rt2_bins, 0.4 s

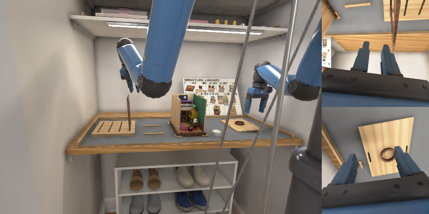R 522 -321 119, 8 0 -100, 0 100 0, 76. L 596 320 221, 46 -17 -87, 32 95 -2, 27. Base. Camera -286 322 328, 96 -15 -22, -15 -99 2

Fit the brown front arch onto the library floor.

0 128 128 128 128 128 128 51 120 152 126 119 121 176 191 128 128 128
